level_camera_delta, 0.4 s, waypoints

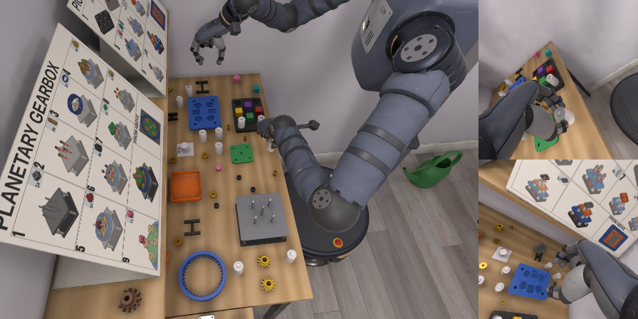R -75 609 790, 0 100 0, -100 0 10, 40, tips 15 19 124, 24 74 126, 6 74 125, -10 40 66, -21 39 59. L 139 831 643, 0 100 -1, 17 -1 -99, 20, tips 15 -28 124, 24 -63 126, 6 -62 125, -10 -40 62, -21 -40 57. Base. Camera 1710, 2 83 56, 100 -3 0

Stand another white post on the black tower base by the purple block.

R500501501500500500499t500500500i500500500m500499500r500500500l500500500 L480453598494500499485t501487497i499506498m500506498r500500496l500500497 B500500500
